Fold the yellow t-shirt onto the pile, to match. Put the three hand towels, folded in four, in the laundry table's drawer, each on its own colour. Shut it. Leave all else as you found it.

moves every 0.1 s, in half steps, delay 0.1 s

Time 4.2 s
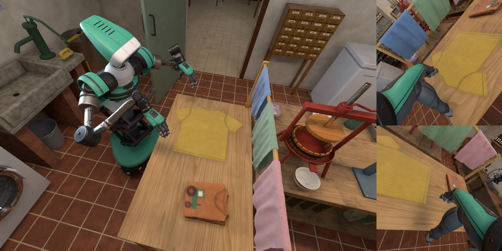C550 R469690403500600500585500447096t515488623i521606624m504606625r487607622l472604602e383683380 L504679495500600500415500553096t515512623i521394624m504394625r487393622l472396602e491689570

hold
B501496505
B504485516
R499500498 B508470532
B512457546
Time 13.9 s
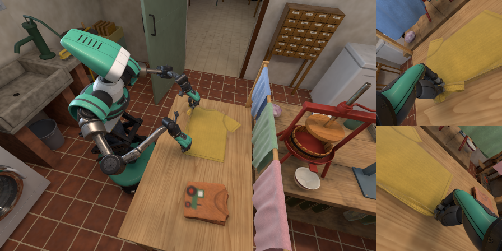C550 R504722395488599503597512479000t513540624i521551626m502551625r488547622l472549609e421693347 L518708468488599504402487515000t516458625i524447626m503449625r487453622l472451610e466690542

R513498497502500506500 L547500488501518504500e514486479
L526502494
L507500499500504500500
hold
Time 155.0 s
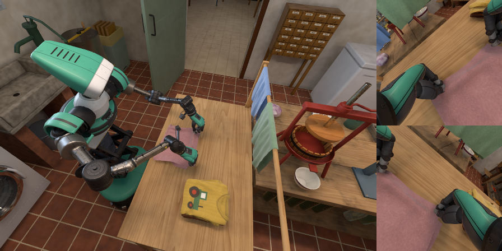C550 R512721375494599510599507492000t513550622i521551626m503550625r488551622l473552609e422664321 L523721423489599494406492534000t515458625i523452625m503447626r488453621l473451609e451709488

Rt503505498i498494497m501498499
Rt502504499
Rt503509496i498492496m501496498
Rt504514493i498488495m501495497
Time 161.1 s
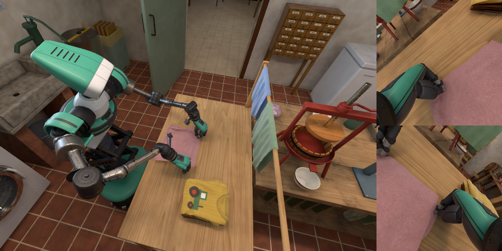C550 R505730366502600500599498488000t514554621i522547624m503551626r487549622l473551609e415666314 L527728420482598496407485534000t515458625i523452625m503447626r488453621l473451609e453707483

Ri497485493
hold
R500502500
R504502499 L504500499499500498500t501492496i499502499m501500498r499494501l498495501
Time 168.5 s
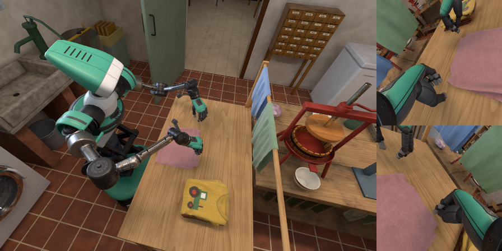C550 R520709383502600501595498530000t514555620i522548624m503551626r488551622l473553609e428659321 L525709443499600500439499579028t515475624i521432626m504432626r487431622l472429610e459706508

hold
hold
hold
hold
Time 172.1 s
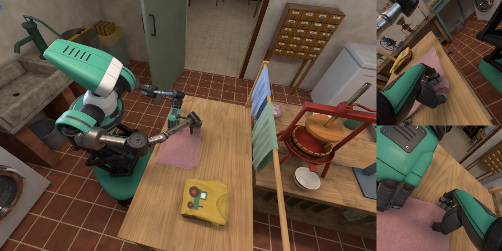C550 R518729434497599489524511596044t515516625i521576625m504576625r488577622l472579609e451674364 L483729440498599488521512597035t515478624i521428626m504428626r487427622l472425610e438720519

R499510496494500502500t500506499i500496500m500495500r500495500l500494500 L500510497497500502500t500495501i500506500m500506500r500505500l500504500
R499510493491500502500t500506500i500495500r500495500l500494500 L499510496495500504500i500507500r500505500
R500512490491500502500t500505500m500494500r500495500l500494500 L499512493494500502500t500494500i500507500m500506500r500505500l500505500
R499512486491500502500m500495500r500495500l500494500 L498512491494500502500t500492499i500507499m500506499r500505500l500505500
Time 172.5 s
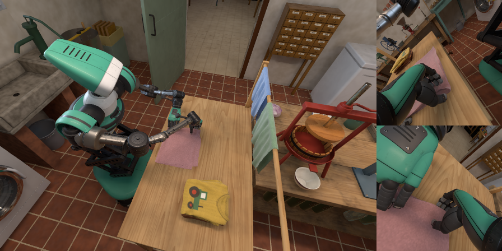C550 R518729434497599487524513596036t515522624i521574625m504572625r488572622l472573609e451674365 L483729440498599487521513597029t514478625i521434626m504433626r487432622l472429610e438720519

R499512483490500503500t500504500i500495500m500495500r500495500l500495500 L498514488493500503500t500491499i500507500m500506500r500505500l500506500
R501512482490500503500t500504500i500495500m500495500r500495500l500495500 L500514487493500503500i500506500m500505500r500505500l501506500
R501512482490500503500t500505500i500495500m500495500r500495500l500495500 L500514490491502502500t501492499i500505500m500505500r500505500l501506500
R500512484491500502500t500505500i500495500m500495500r500494500l500495500 L500512490491502502500t501493500i500507500m500505500r500505500l500506500
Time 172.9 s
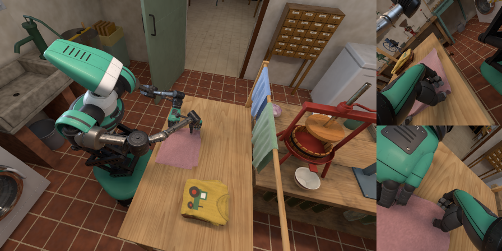C550 R517729432496599484524517596028t515526624i521572625m504566625r488567622l472567609e451673365 L482729438497599485520515597018t514474625i521442626m504439625r487438622l472435610e437721518

R499512486491500502500t500505500i500495500m500495500r500494500l500495500 L500514490493500503500i500507500m500505500r500506500l500506500
R500512487491500502500t500504500i500496500m500495500r500494500l500495500 Lt501494500i500507499m500505500r500506500l500506500
Rt500505500i500496500m500495500r500494500l500495500 L499512496495500504500t500493500i500507498m500506500r500506500l500506500
Rt500505500i500497501m500495500r500494500l500495500 L499514496t500493500m500506500r500506500l500506499
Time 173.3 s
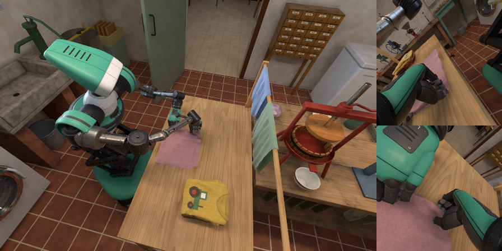C550 R517729430495598480524521595016t515532625i521566625m504560625r488559622l472561609e451672365 L482729437496598481521519596007t515469625i521449626m504445626r487445622l472442610e437722518

Rt500505500i500497501m500494500r500494500l500495500 Lt500492499m500506499r500506500l500506499
Rt500505500i500497501m500494500r500494500l501495500 Lt500492499m500506499l500505500
Rt500505500i500495500m500494500r500494500l501495500 Lt501493499i500501500m500503499
Rt500505500i500495500m500494500r500495499l500495500 Lt501490497i500503499m501503498
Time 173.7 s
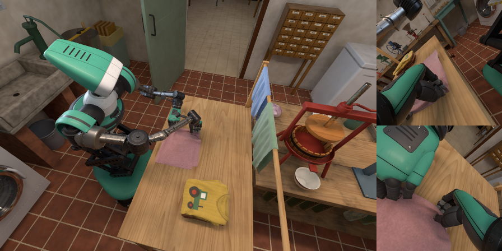C550 R517729430495598479524522595004t515537625i521561625m504552626r487551622l472554609e451672366 L482729437496598480521520596000t514466626i521451625m503450627r487452622l472450609e436722518

Rt500506500i500495500m500494499l500496500 Lt501486496i499506498m501505497
R502502493i500495500 L501504494t502478492i499510496m501508496r500501500
R505488491t500504499i500494500r500499500 L503490495500500500500t504468487i498516493m501510495
R507476489t500504498i500492499 L502474493t504465484i498518491m501511494
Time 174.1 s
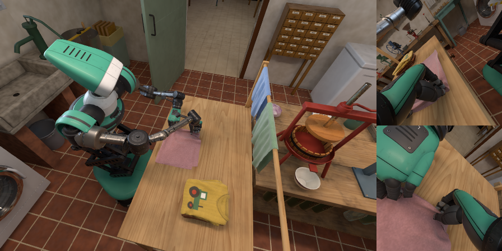C550 R517729430495598479524522595002t515537626i521558626m503550627r487547621l472549609e451672366 L482729437495598480521520596000t515464625i521451625m504450626r487453622l472451610e436722518

R501468489502500499500i500491498 L499466493502500499500
R497468487503500500500i500491498 L496464488503500500500
R496468483503500500500t500508497i500495498m501496498 L493466482504500499500t505466484
R497468480504500499500t501519494i499491497m501494497 L494466477504500499500
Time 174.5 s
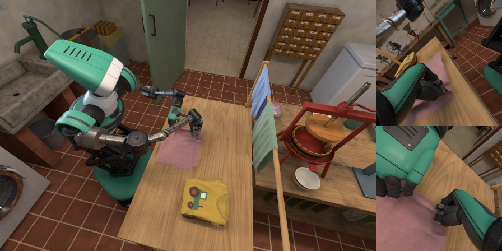C550 R518723427495598480524521595000t515536625i522553626m503549627r487547621l472549609e451670363 L482722435496598482521519596000t514463625i521452625m503451626r487453622l472451610e440721516

R496470475506500498500t502529488i498486493m501491495 L493466472506500498500
R493470469507498499500t504536483i498483492m502489494e493486462 L492466468507500499500e535492467
R493468465507498499500t504536483i498483492 L490468462509500498500
R496474470i499483491 L492476468507500499500
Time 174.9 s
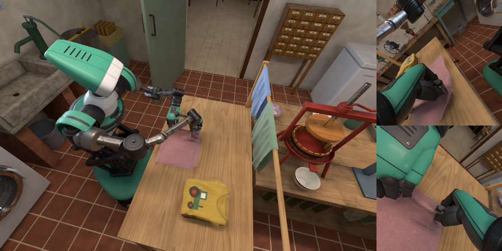C550 R517718423496598483523517596000t515537625i520552626m504549627r487547621l472549609e450668357 L481717430497599486521515597000t514462625i521451625m503451626r487453622l472451610e446718512

R498488484503500500500i498483492 L496486483
hold
hold
hold
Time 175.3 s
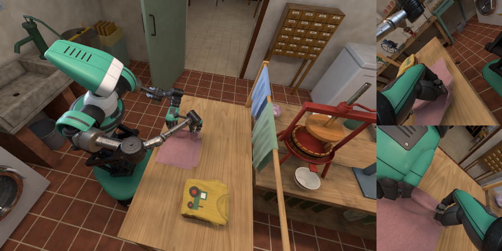C550 R516715420496599485523515596000t516539625i519554626m508550627r487547621l472549609e449667352 L481713426497599489521511597000t514462625i521451625m503451626r487453622l472451610e450717507

hold
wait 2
R498490481504500499500 L493490482504502499500
R494480461509498498500 L489480460510502497500
R492478448510498497500 L486476444512500496500
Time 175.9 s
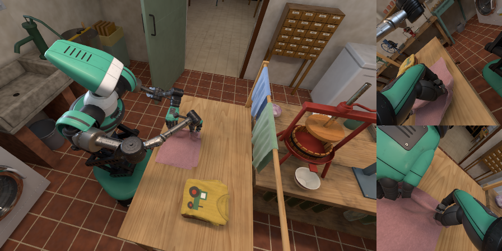C550 R516714419496599486523514596000t516539625i519554626m508550627r487547621l472549609e448667351 L480713425497599490522511597000t514462625i521451625m503451626r487453622l472451610e451717507

R489482445512498498500 L487480442513500497500
R489486445512498498500 L487486442513500497500
R491488443512498498500 L485490440515502496500
R491494443512498498500e473508453 L484496438515502496500
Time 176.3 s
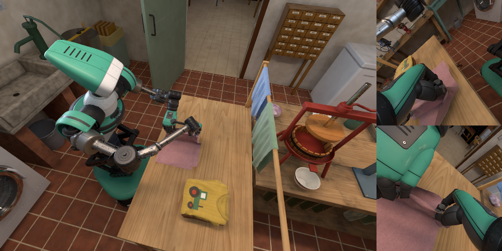C550 R514710408499600494522506597000t516539625i519554626m508550627r487547621l472549609e444668340 L478709414500600499522501597000t514462625i521451625m503451626r487453622l472451610e459712496

R491498443512498498500e471508454 L484500438513500497500
R491504443512498498500e472514458 L484506441512500496500
R490510446512498498500e473520463 L484510441512500496500
R490514449512498498500e471520467 L485514446512502496500e513476456
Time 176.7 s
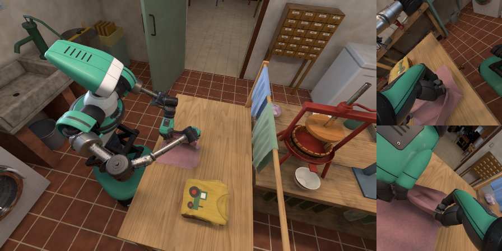C550 R512710397500600502520498598000t516539625i519554626m508550627r487547621l472549609e438671331 L475709402502600509523491597000t514462625i521452625m503451626r487453622l472451610e464708484

R490518452510498497500 L484518448510502497500m502510495e516468469
R492522455509498498500 L488522453510500497500e517466476
R494524461509498498500 L488528456509500498500e514468479
R495526465507500499500 L488530463507500499500e512472483
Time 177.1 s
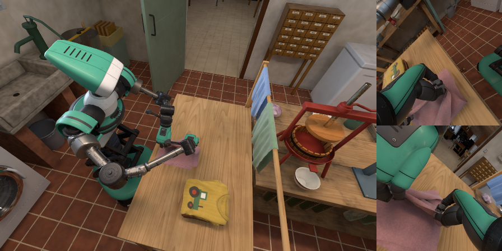C550 R510713388502600509519491598000t516539625i519554626m508550627r487547621l472549609e432675325 L473712392505598517524482595000t515462625i521452625m508451626r487453622l472451610e467702477

R496528470507500499500 L489530468506500498500e510476487
R497530474506500498500 L489532473506500498500e504488486
R500528477 L490532478504500499500
R499526480504500499500 L491530482503500500500
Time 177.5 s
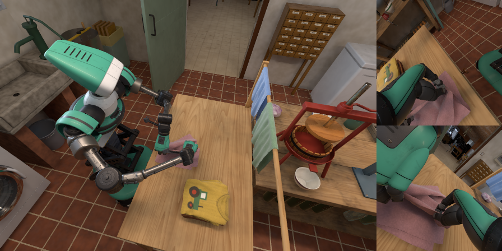C550 R509719382502599514518486597000t516539625i519554626m508550627r487547621l472549609e429678321 L472719385506597523523476594000t515462625i521452625m508451626r487453622l472451610e469697473

R499526486 L490530485503500500500m497510495
R500526490 L491528489
R501522492502500499500 L494526492
R501514494 L495516497
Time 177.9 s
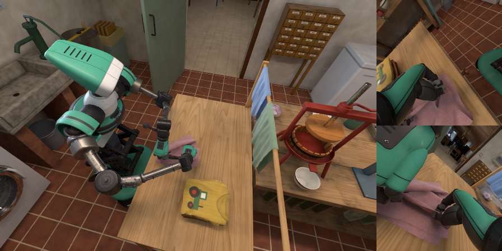C550 R508725379502599516518484597000t517539625i519554626m508550627r487547621l472549609e427681321 L471725382506597525523474594000t515461625i521456623m506451626r487453622l472451610e468699470

hold
hold
hold
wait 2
R502498496497500500500t502531486i501483493m497490494r500502501l499502500 L496500498496502501500t505472487i499510495m499508495r500498500l500498500
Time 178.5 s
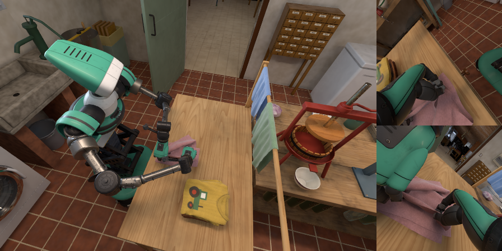C550 R508727379503599517518483597000t517539625i519554626m508550627r487547621l472549609e427682320 L471727381506597525523474594000t514461625i521455624m506451626r487453622l472451610e468699470

R502496493493500501500t500514494i502497498m497500497r499511501l498510501 L495500494491502502500t503488494i500494501m499496498r500493500l499491501
R501496492492500499500t499493499i502509500m498512499r499515501l499516501 L495500491490500503500t501509500i501483502m499487500r499484500l499481501
R498496491493498501500t498485500i501514500m499518500r500517500l500517500 L495500491490500503500t502518501i501480502m500484500r500482500l500481500
R498498488491498502500t498482500i500516500m499517500r501510499 L497500490488500502500t502520502i501482501m500487499r501487500l501488499
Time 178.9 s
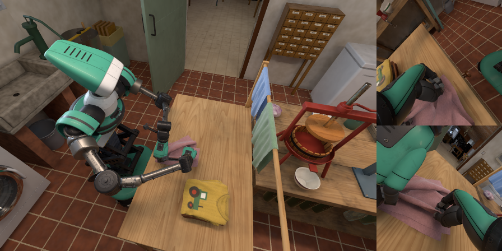C550 R508726377503599513518487598004t516538624i521558626m505556625r487558622l471561610e427681320 L470727380505598520524480595003t514462623i521445625m504442625r487443622l471438611e467701471

R497498487491500502500t499488500i500509499r501508499l501507499 L498500488488500502500t500511501i500488500m500490500r501491500l502494499
R496498485493502501500t500496500m500503500r500505500l501505500 L498500484490500503500t500503500r500494500l501496499
R493498482493502501500r500504500l501503500 L496498483490498503500
R493500478493502501500t500501500 L494498477490498503500
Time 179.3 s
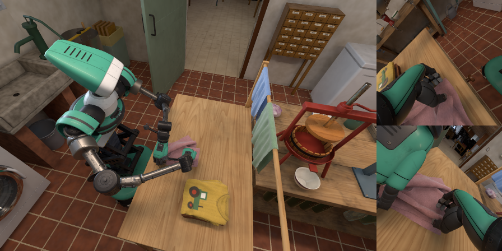C550 R507726374502600507518492598031t515523624i521570625m504570626r487569622l472571609e427680320 L469727377503599512525487596032t515477625i521430625m504430625r488430622l473428609e466703472

R493500475494502502500 L494498477488498502500
R494500474494502502500i500499500 L494500474490498500500i500501500
R494498474494502502500 L495500478491496502500
R495498478493502501500 L495498484490496503500
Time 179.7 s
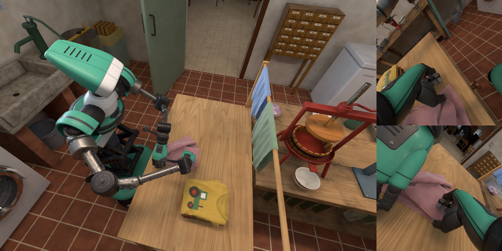C550 R506726369501600503519496598030t515524624i521570625m504569626r488570621l472572609e425679318 L468727372502600506523494597032t515477625i521429625m504430625r487429622l473427609e465704470

R495496484494504499500e494486492 L497496490490496503500
R495482491497508500500 L499484496493492501500
R495460494498512501500 L503468500497488500500
R493438495500516500500 L505450503500486500500
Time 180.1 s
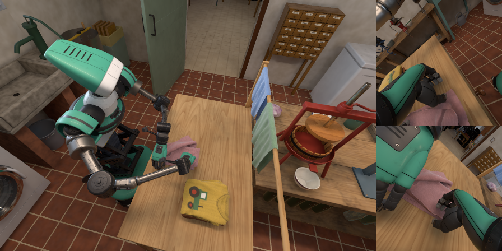C550 R505725366501600500522500597030t515524624i521569625m504569626r488570621l472572609e423677317 L468725369500600500520500598032t515477625i521430625m504430625r487429622l473427609e464706470

R492422496500516500500 L509438505500484500500
R490422497500516500500 L511442507500484500500
R488436497500516500500 L513456510500484500500
R485458494500520500500 L518476516502484499500
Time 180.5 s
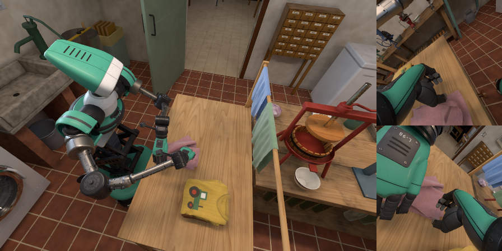C550 R504709365501600499535500594030t515524624i521569625m504569626r488570621l472572609e421672314 L470713370500600499508501600032t515477625i521430625m504430625r487429622l473427609e466702470

R484472492500522500500e472482481 L523492525502484499500
R481480489501524502500 L527500537500484500500
R479482486501524502500 L532502549500484500500
R476484483500524500500 L539502561500486500500
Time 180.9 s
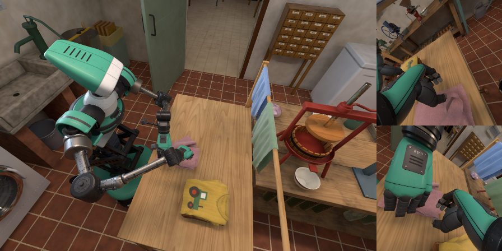C550 R501704363500600500547500588030t515524624i521569625m504569626r488570621l472572609e415668310 L474712375501600500497500600032t515477625i521430625m504430625r487429622l473427609e467701474

R473484483500524500500 L541504570500486500500
R471486480500526500500 L547504578501484502500
R471488480500524500500 L549502581501484502500
R473490478500524500500 L549500581500486500500
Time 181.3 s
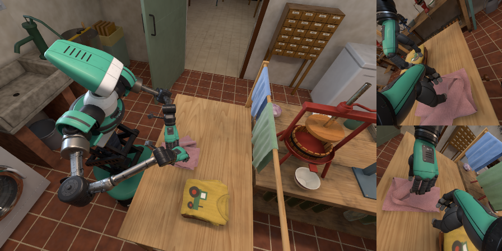C550 R495701360500600500562500578030t515524624i521569625m504569626r488570621l472572609e407667306 L482712389501600500486500599032t515477625i521430625m504430625r487429622l473427609e467703486

R473490478500524500500 L548502582500486500500
R473490478500524500500 L546502581502484499500e488492566
R474492480500524500500 L544502577503484500500
R476494483500524500500 L541500570500486500500
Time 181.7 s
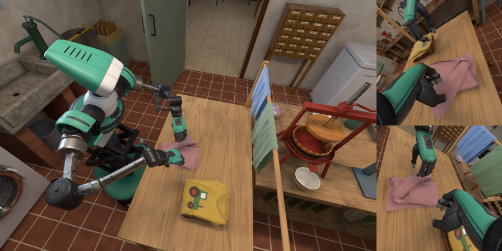C550 R489699355501600500576500565030t515524624i521569625m504569626r488570621l472572609e398667303 L494713408501600500474500597032t515477625i521430625m504430625r487429622l473427609e464703500

R480494485500524500500 L536502561500486500500
R483494488498524501500 L527502550500484500500
R487494490500522503500 L520500538501486502500
R492498493501514502500 L512500521501492502500
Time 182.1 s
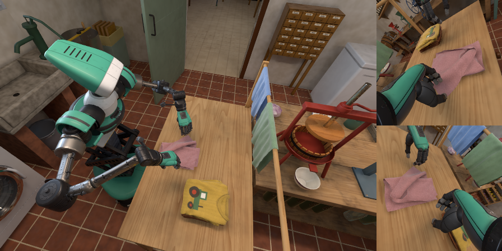C550 R485698352501600499585500553030t515524624i521569625m504569626r488570621l472572609e391666302 L500713419501600500465501594032t515477625i521430625m504430625r487429622l473427609e461702510

R499500498500506500500
R500500500 L500500500502498499500
hold
hold
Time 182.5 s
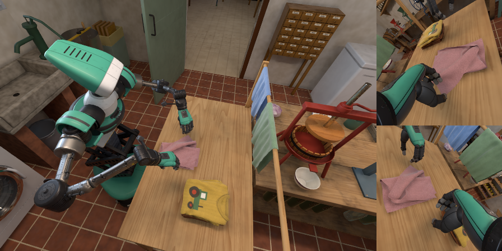C550 R485698351500600499588500547030t515524624i521569625m504569626r488570621l472572609e390666302 L502713421500600500461500592032t515477625i521430625m504430625r487429622l473427609e460702512

hold
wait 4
L503506498500514500500
L509512495498526501500
L515516490497532500500
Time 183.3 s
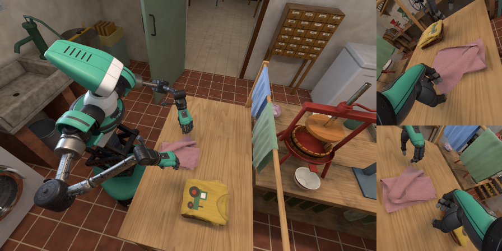C550 R485698351500600499588500547030t515524624i521569625m504569626r488570621l472572609e390666302 L502714421500600500464500593032t515477625i521430625m504430625r487429622l473427609e460702511

L518518488497532500500
L520522489499532498500
L520524489500532500500
L518524491500532500500
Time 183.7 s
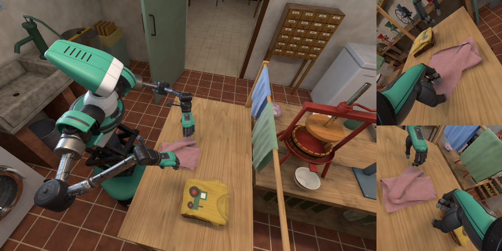C550 R485698351500600499588500547030t515524624i521569625m504569626r488570621l472572609e390666302 L505718419500600499487501599032t515477625i521430625m504430625r487429622l473427609e462702507

L517524492499532498500
L512524496499532498500
L507524497497530500500
L503522498498520501500
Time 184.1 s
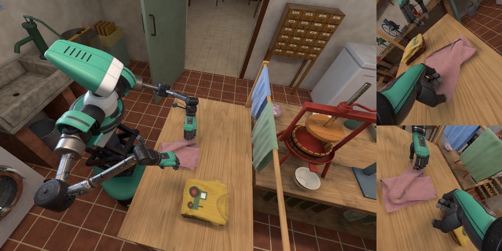C550 R485698351500600499588500547030t515524624i521569625m504569626r488570621l472572609e390666302 L509723417500600499510501600032t515477625i521430625m504430625r487429622l473427609e464702502

L502522499
L500522500
L500522500
L500518500
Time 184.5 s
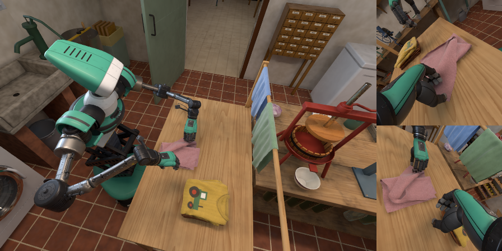C550 R485698351500600499588500547030t515524624i521569625m504569626r488570621l472572609e390666302 L509728417500600498519502598032t515477625i521430625m504430625r487429622l473427609e464703500

L500514500
L500508500
Lt500500499
hold
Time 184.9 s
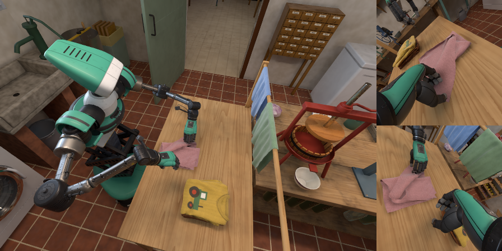C550 R484698351500600499588500547030t515524624i521569625m504569626r488570621l472572609e390666302 L509730417500600498518502598032t515477625i521430625m504430625r487429622l473427609e463704500

hold
Lt500499500
Li500503500m500503500r500503500l500503500
L499506498t500497501i500505500m500505500r500506500l500505500
Li500505500m500505500
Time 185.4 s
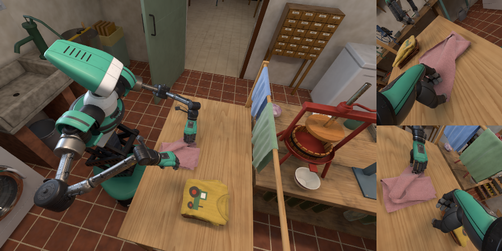C550 R484698351500600499588500547030t515524624i521569625m504569626r488570621l472572609e390666302 L509730417500600498518502598032t515477624i521431625m504430626r487430622l473428609e463704500

Lt500496500i500505500m500506500r500506500l500505500
L499508498500500500500t500494500i500505500m500505500r500506500l500505500
Lt500494500i500505500m500506500r500506500
Lt500494500i500506500m500506500r500506500l500505500
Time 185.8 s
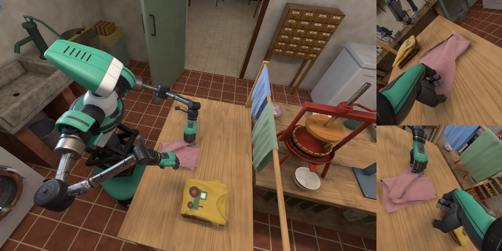C550 R484698351500600499588500547030t515524624i521569625m504569626r488570621l472572609e390666302 L509730417500600499518501598024t515476625i521437626m504437626r487437622l472434609e463704500

L500508497t500493500i500506500m500506500r500506500l500504500
Lt500493500i500506500m500506500r500506500l500504500
Lt500492500i500506500m500506500r500506500l500505500
L499508498t500492499i500506499m500506499r500506500
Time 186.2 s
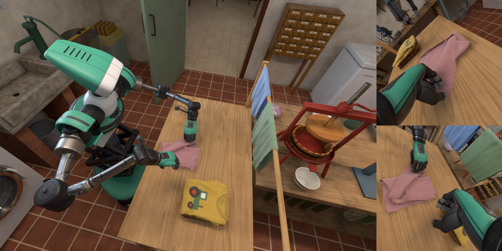C550 R484698351500600499588500547030t515524624i521569625m504569626r488570621l472572609e390666302 L509730417500600499518501598013t515472625i521443626m504443626r487444622l472439609e463704500

Lt501491499i500506499m500506499r500506499l500505500
Lt501492499i500506499m500506500l500505500
Lt501493500l500505500
Lt501494500l500505500
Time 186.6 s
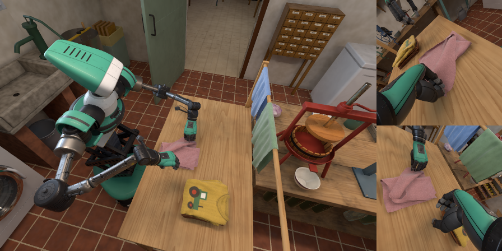C550 R484698351500600499588500547030t515524624i521569625m504569626r488570621l472572609e390666302 L509730417500600499518501598000t514463625i521450625m504451625r487452621l472446609e463704500

Lt501493500
Lt501491499
L500498497t501492498m500501499
L501482494500498500500t502484494i499507497m500504498
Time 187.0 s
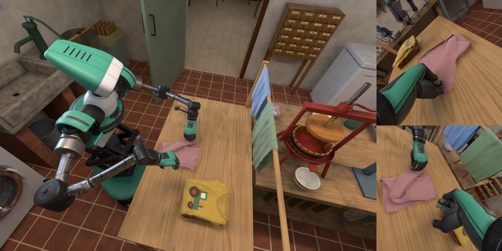C550 R484698351500600499588500547030t515524624i521569625m504569626r488570621l472572609e390666302 L509730416500600498518502598000t514462626i521452625m504453626r487452621l472450609e463704500

L501470492500496500500t503474488i498513494m500507496
L500464490501494502500t505466483i498518492m501509495
L499466486503492500500
L501464482503490500500
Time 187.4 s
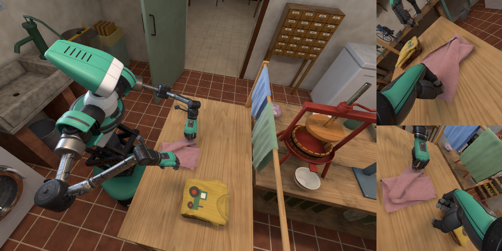C550 R485698351500600499588500547030t515524624i521569625m504569626r488570621l472572609e390666302 L509725415500600499516501599000t512459625i519453624m504454626r487452621l472451609e465703499

L500466474503488500500t502499500i501497501m499496500r500497500l501497500
L500466472504486502500
L501478479503490500500
L500488490t502486495i499507497m499502498
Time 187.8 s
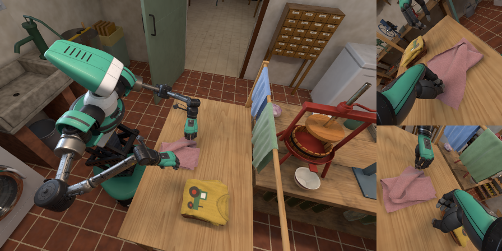C550 R485698351500600499588500547030t515524624i521569625m504569626r488570621l472572609e390666302 L509718410499600501508499600000t514459625i522449626m505450626r487450621l473449609e467700495

L500498500500498500500t502482493i499509496m500504497
Lt503481492i498510496m500505497
Lt503479491i498512495
Lt504478490i498513494m501506497
